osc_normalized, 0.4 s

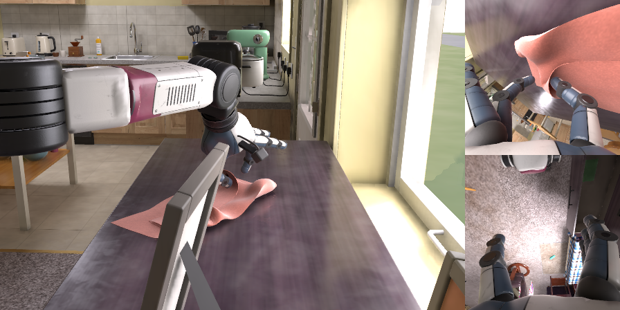R 454 73 1229, 0 0 -100, 0 100 0, 126, tips 0 -75 145, 23 74 147, 0 74 147, -23 74 147. L -282 798 1087, -56 15 -82, 50 -73 -47, 26, tips 0 23 145, 23 -103 129, 0 -20 147, -23 -101 130. Camera 606 828 1382, -96 -4 -28, -4 100 1

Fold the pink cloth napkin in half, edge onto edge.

[0.000, 0.000, 0.000, 0.000, 0.000, 0.000, -1.00, 0.000, 0.000, 0.000, 0.000, 0.000, 0.000, 0.000, 0.000, 0.000, 0.000, 0.000, 0.000, 0.012, -0.019, -0.010, 0.000, 0.000, 0.000, 0.82, 0.000, -0.036, 0.002, 0.000, 0.000, 0.000, 0.000, 0.045, 0.000, 0.000, 0.000, 0.000]
